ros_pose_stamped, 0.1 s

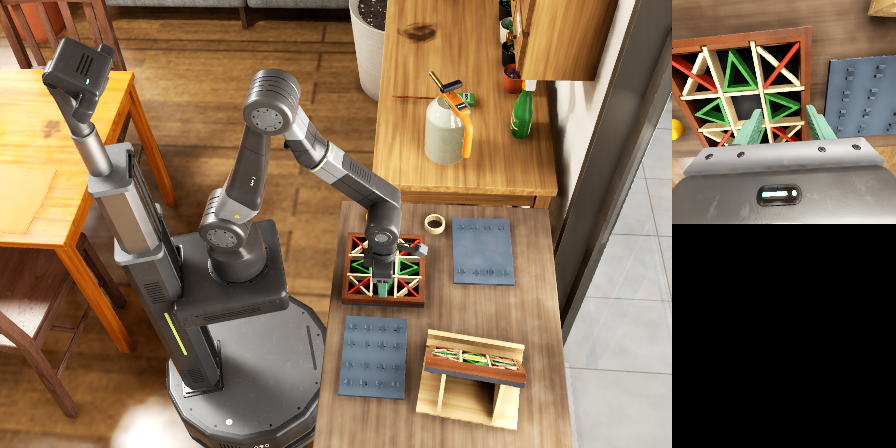R 407 -190 877, 0 0 -100, -27 -96 0, 62. Base. Camera 205 -1106 2343, 7 60 -79, 98 -18 -6
pose: {position: {x: 0.4074, y: -0.1899, z: 0.8775}, orientation: {x: 0.991, y: -0.134, z: -0.002, w: 0.001}}
gripper: {position: 0.0620}
base: {forward: 0.0000, left: 0.0000, turn_left: 0.000}

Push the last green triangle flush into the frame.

pose: {position: {x: 0.4071, y: -0.1898, z: 0.8773}, orientation: {x: 0.991, y: -0.134, z: -0.003, w: 0.000}}
gripper: {position: 0.0380}
base: {forward: 0.0000, left: -0.0001, turn_left: 0.000}
